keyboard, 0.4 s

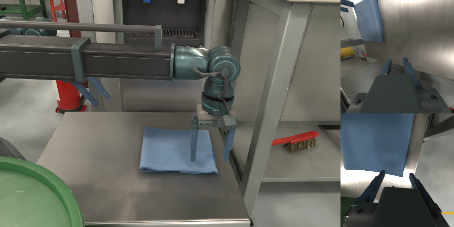R 110 431 513, 0 100 0, 100 0 4, 70. L -200 388 715, 57 82 3, -82 57 -3, 33. Camera 909, 2 52 85, 100 -3 0

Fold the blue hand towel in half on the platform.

R> a1 w1 e1 z6
